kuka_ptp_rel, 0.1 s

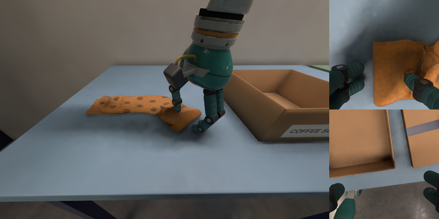R joints 78 94 -45 120 -76 95 -45, 399 -327 192, -1 0 -100, 7 -100 0, 100, tips 0 -59 146, 12 57 147, -12 58 147. L joints 127 26 -113 106 -83 56 148, 393 -12 24, 8 9 -99, 66 74 12, 49, tips 0 34 145, 12 -33 147, -12 -33 147. Torso joints 438. Base. Head 9 37. Camera 190 13 190, 79 12 -61, 15 -99 0

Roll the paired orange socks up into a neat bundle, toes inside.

R: PTP_REL {A1 0.05, A2 -0.08, A3 -0.01, A4 -0.02, A5 -0.03, A6 0.06, A7 0.05}
R: GRIP(100.1)
L: PTP_REL {A1 -0.11, A2 0.35, A3 -0.15, A4 0.01, A5 -0.08, A6 -0.08, A7 -0.33}
L: GRIP(39.5)
